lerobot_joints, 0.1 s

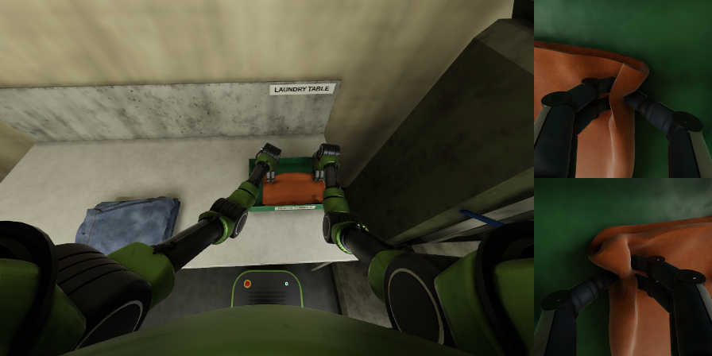R joints 5 25 66 5 -64 169, 643 -269 29, -20 -1 -98, -98 -8 20, 9, tips 0 -12 142, 12 14 144, -12 14 144. L joints -24 34 53 -13 -60 -152, 637 -19 30, -19 0 -98, 98 0 -19, 6, tips 0 10 142, 12 -13 145, -12 -14 145. Torso joints 690. Base. Head 0 57. Camera 104 -1 862, 54 0 -84, 0 -100 0
{"right_j1.pos": 5.3, "right_j2.pos": 25.4, "right_j3.pos": 66.4, "right_j4.pos": 5.5, "right_j5.pos": -63.7, "right_j6.pos": 168.9, "right_grip.pos": 7, "right_thumb_x.pos": 0.0, "right_thumb_y.pos": -12.3, "right_thumb_z.pos": 141.8, "right_index_x.pos": 11.5, "right_index_y.pos": 13.7, "right_index_z.pos": 144.2, "right_middle_x.pos": -11.5, "right_middle_y.pos": 13.7, "right_middle_z.pos": 144.1, "left_j1.pos": -24.3, "left_j2.pos": 33.8, "left_j3.pos": 52.9, "left_j4.pos": -12.9, "left_j5.pos": -60.4, "left_j6.pos": -152.0, "left_grip.pos": 5, "left_thumb_x.pos": 0.0, "left_thumb_y.pos": 9.9, "left_thumb_z.pos": 141.5, "left_index_x.pos": 11.5, "left_index_y.pos": -13.4, "left_index_z.pos": 144.7, "left_middle_x.pos": -11.5, "left_middle_y.pos": -13.5, "left_middle_z.pos": 145.0, "t1.pos": 690.2, "forward.pos": 0.0, "left.pos": 0.0, "turn_left.pos": 0.0, "pan.pos": 0.0, "tilt.pos": 57.4}

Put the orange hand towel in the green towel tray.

{"right_j1.pos": 5.3, "right_j2.pos": 25.4, "right_j3.pos": 66.2, "right_j4.pos": 5.4, "right_j5.pos": -63.5, "right_j6.pos": 169.0, "right_grip.pos": 0, "right_thumb_x.pos": 0.0, "right_thumb_y.pos": 1.0, "right_thumb_z.pos": 137.7, "right_index_x.pos": 11.5, "right_index_y.pos": 2.4, "right_index_z.pos": 141.0, "right_middle_x.pos": -11.5, "right_middle_y.pos": 2.4, "right_middle_z.pos": 141.1, "left_j1.pos": -24.3, "left_j2.pos": 33.7, "left_j3.pos": 52.7, "left_j4.pos": -13.0, "left_j5.pos": -60.3, "left_j6.pos": -151.9, "left_grip.pos": 0, "left_thumb_x.pos": 0.0, "left_thumb_y.pos": 0.0, "left_thumb_z.pos": 137.5, "left_index_x.pos": 11.5, "left_index_y.pos": -2.3, "left_index_z.pos": 140.7, "left_middle_x.pos": -11.5, "left_middle_y.pos": -2.5, "left_middle_z.pos": 141.0, "t1.pos": 689.7, "forward.pos": -0.1, "left.pos": 0.2, "turn_left.pos": 0.0, "pan.pos": 0.1, "tilt.pos": 57.3}
